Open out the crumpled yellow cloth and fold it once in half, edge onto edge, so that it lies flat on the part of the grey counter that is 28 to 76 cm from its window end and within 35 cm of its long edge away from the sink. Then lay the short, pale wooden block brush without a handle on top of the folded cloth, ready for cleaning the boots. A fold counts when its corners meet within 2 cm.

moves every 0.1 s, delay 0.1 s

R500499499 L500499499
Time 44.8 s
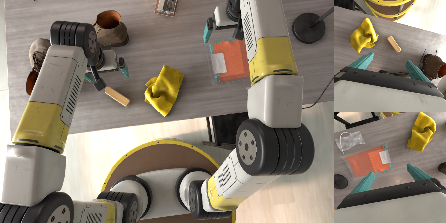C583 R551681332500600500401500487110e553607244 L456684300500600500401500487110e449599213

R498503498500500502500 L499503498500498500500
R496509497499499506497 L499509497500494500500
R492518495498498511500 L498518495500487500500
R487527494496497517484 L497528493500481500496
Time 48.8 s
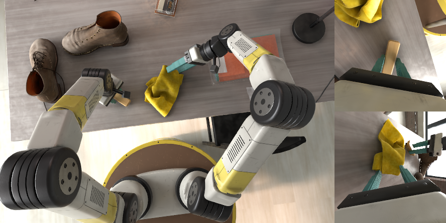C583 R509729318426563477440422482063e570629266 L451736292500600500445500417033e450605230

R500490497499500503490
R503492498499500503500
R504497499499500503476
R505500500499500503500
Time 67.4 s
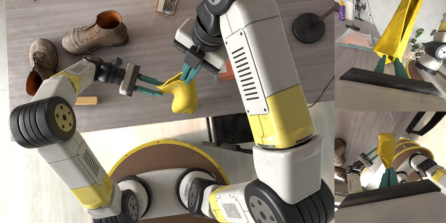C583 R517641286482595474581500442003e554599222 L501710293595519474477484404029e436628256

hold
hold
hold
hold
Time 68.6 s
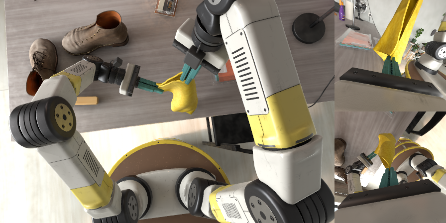C583 R517641286482595474581500442003e554599222 L501710293595519474477484404003e436628256

hold
hold
hold
hold
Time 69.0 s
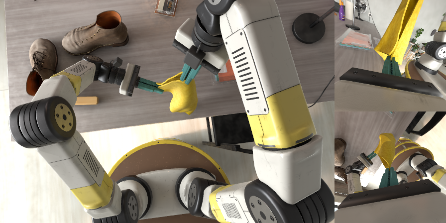C583 R517641286482595474581500442003e554599222 L501710293595519474477484404003e436628256

hold
hold
hold
hold
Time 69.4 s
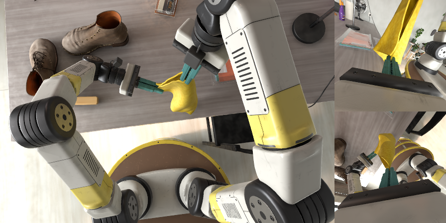C583 R517641286482595474581500442003e554599222 L501710293595519474477484404003e436628256

hold
hold
hold
R500501497500501501500 L497496497501500503500
R499502496499503503500 L492492494501499506500
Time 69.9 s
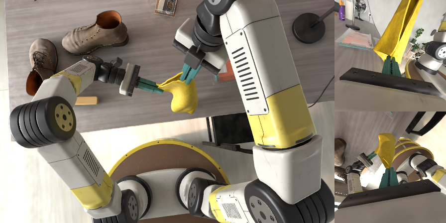C583 R517641286482595474581500442003e554599221 L501710293595520474477484404003e436626255

R499504493498506504500 L486486490502498510500
R498506492497509506500 L480482487503498514500
R497507491496510507500 L477480485503498516500
R497507491496511507500 L476480485502498517500
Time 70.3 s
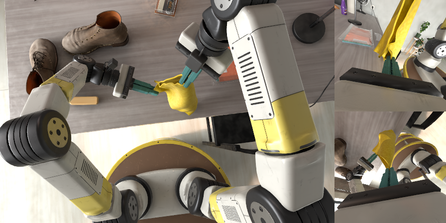C583 R516643283472592473574503433003e555598216 L494704289590537478483484403003e439613240

R497507491496511507500 L476479484502498517500
R498507491496510507500 L475479484503498517500
R497507491496510507500 L475479485503498516500
R497507491496511506500 L475479485503497516500
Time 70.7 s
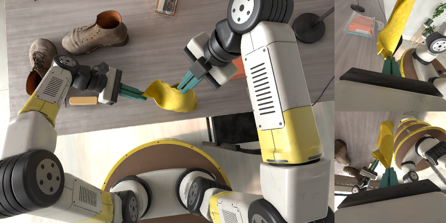C583 R515647280460587473564506423003e555597212 L484696283580557482490484402003e441605225

R497507492497511506500 L475478485503497517500
R498507492497510507500 L475478485502498517500
R498507491496510507500 L475478485502498517500
R497507492496511507500 L474478485503498517500
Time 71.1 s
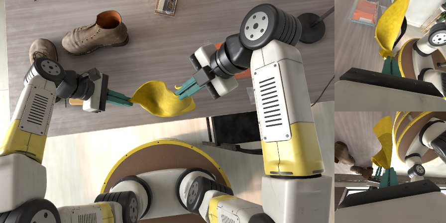C583 R513650277445580476548507413003e553596204 L471685276562578489499487401003e445597202

R497506492496511507500 L474477484503498517500
R498507492496510507500 L474477484502497517500
R498507492496510506500 L474478485502497516500
R498507492496511506500 L473477485503498516500
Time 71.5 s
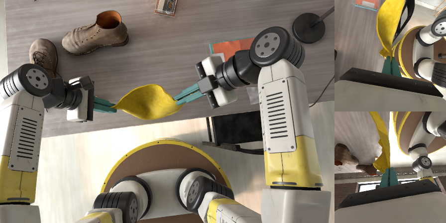C583 R512654273434572481533505406003e551595198 L459675270540591495506492401003e446596186

R497506492496510507500 L473477485503498517500
R498507493497510507500 L475478486503497517500
R499510497498509505500 L478485490503498514500
R498514500499507504500 L482494495503499511500
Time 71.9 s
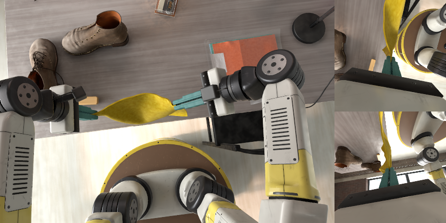C583 R511657271425565487519502402003e549595194 L449666264519598500510498401003e447597177

R498520507501504503500 L489508504503499507500
R498524513502501501500 L495519511503499503500
R498527517503500501500 L497524516504500501500
R498528519504500500500 L498526518505500501500
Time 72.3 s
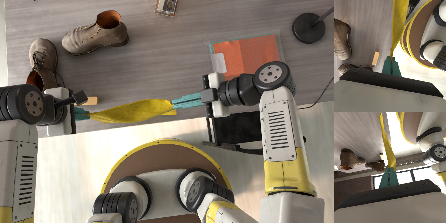C583 R510667275421561493512504401003e552595199 L443670267508600504512503401003e448596177

R498529523505500500500 L498528521505500501500
R497531527506501500500 L497530525506500501500
R497532531506501500500 L496531529506499500500
R496532532506500501500 L496530531507499500500
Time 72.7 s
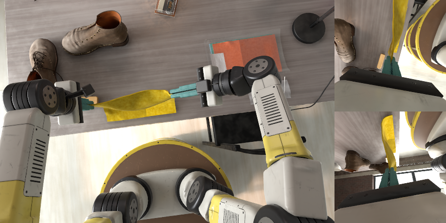C583 R508681287421561497512511401003e558598213 L442684278507599512511511401003e447596186

R496532533507500501500 L496531532507500501500
R496532533507501500500e518514538 L496531531507500501500
R497532533506501500500 L496530531507500501500
R497532534506501500500 L497530531507500501500
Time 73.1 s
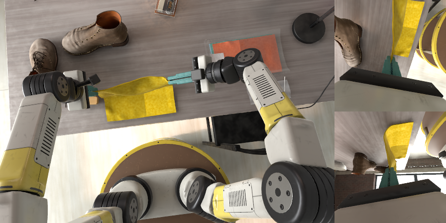C583 R506695302420560502512520403003e566604231 L440698292506598520512519403003e445597199

R496533534507501500500 L497531532507500501500
R496532533507501501500 L496531532507500501500
R497531533507501501500 L496529531507500500500
R497530532506501500500 L496528530507500500500
